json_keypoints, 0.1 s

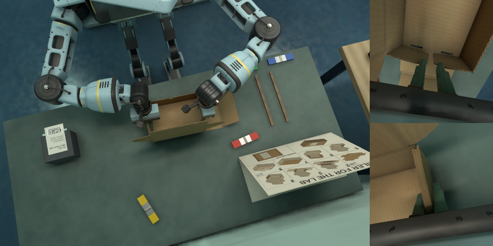R 555 -107 827, 46 -3 -89, -7 -100 -1, 10. L 546 130 881, 1 -2 -100, -100 6 -1, 21. Base. Camera 805 -29 1986, -20 6 -98, 26 97 1
{"right": {"points": [500.0, -103.3, 933.7, 555.8, -91.8, 827.1, 553.7, -121.5, 826.9]}, "left": {"points": [544.8, 132.0, 1000.9, 525.1, 131.4, 880.8, 565.9, 129.1, 881.1]}, "base": [0.0, 0.0, 0.000]}

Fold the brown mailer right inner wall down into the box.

{"right": {"points": [500.2, -102.3, 915.8, 555.8, -92.7, 809.0, 553.8, -120.5, 809.1]}, "left": {"points": [546.2, 132.3, 994.1, 524.9, 132.0, 874.2, 566.8, 129.6, 874.1]}, "base": [0.0, 0.1, 0.000]}
